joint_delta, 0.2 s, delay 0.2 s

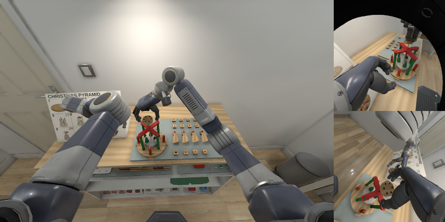R joints -3 71 -38 72 70 -96 -33, 485 93 240, 2 0 -100, -2 100 0, 66, tips 15 6 124, 23 87 125, 6 87 125, -10 40 66, -21 39 60. L joints -3 92 108 64 -69 -115 -87, 497 256 152, -43 -44 -79, -72 70 0, 28, tips 15 -25 125, 24 -69 125, 7 -68 126, -10 -40 66, -22 -39 60. Torso joints 632. Base. Camera 119 2 620, 74 0 -67, 1 -100 0

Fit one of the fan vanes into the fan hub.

R495541519482516472509499t500500500i500500500m500500500r500501499l500500500 L500500500500500500500501t500500500r500500500l500500499 B500500500
